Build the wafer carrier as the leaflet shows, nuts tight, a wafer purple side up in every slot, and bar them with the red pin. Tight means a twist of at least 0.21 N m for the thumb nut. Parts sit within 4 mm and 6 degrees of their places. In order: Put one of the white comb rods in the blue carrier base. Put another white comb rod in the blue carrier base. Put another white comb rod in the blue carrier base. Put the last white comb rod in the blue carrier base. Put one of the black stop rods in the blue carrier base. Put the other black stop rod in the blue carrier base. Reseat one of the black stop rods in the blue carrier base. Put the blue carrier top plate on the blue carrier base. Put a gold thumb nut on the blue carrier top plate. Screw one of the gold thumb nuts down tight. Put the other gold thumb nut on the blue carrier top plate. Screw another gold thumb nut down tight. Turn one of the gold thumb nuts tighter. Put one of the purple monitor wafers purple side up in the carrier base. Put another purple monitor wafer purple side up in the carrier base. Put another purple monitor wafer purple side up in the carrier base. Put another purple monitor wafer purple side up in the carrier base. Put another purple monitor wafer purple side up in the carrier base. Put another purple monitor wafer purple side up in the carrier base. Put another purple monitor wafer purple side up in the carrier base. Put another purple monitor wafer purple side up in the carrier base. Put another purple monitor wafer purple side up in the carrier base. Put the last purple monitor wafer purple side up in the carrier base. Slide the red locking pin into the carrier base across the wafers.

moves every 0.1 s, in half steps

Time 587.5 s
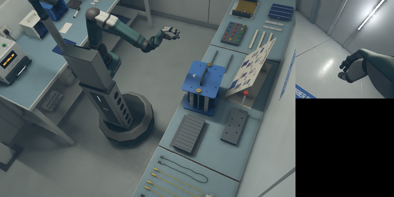C558 R498746492592493461494400502010t515535624i524559625m506559625e380734539

R500478500e503472500
R500484500e500482500
hold
hold
hold
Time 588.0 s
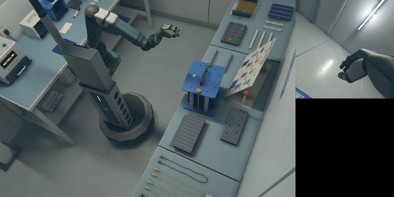C558 R498743492592493461494400502010t515535624i524559625m506559625e380730539

hold
B501500499
B502500494
B503500485
B504500475
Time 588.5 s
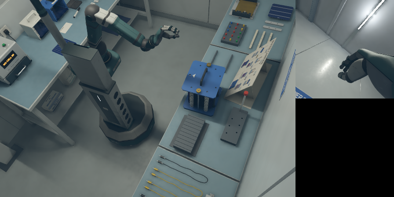C558 R497743489591493459494400503010t515535624i524559625m506559625e380730539

R499498499 B506500465
R499498499 B508500456
B510500448
B512499440
R500500497 B513499433
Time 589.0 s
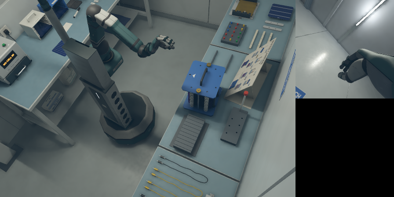C558 R489743468582493443494400504010t515535624i524559625m506559625e383730538

B514499428
B515499424
B516499419
B516499416
B516499415
